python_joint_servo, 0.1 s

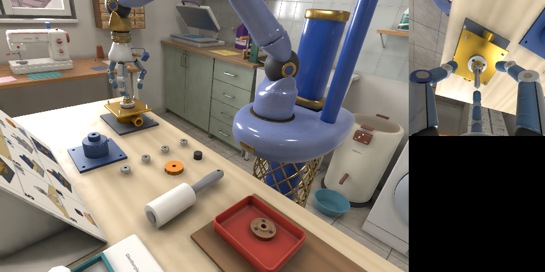R joints 32 34 -15 83 10 64 -42, 449 -348 133, 0 0 -100, 99 -12 0, 79, tips 0 -48 147, 41 23 147, -41 24 147. Torso joints 558. Base. Camera 801 448 410, -60 -64 -48, -75 65 6
arm.servo_j([0.552, 0.602, -0.269, 1.454, 0.173, 1.110, -0.737])
arm.gripper.move(0.079)
arm.move_thumb(0.000, -0.048, 0.147)
arm.move_index(0.041, 0.023, 0.147)
arm.move_middle(-0.041, 0.024, 0.147)
torso.move(0.558)
base.move(0.000, 0.000, 0.000)

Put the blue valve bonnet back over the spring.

arm.servo_j([0.551, 0.571, -0.274, 1.400, 0.161, 1.195, -0.727])
arm.gripper.move(0.084)
arm.move_thumb(0.000, -0.050, 0.146)
arm.move_index(0.043, 0.025, 0.147)
arm.move_middle(-0.043, 0.025, 0.147)
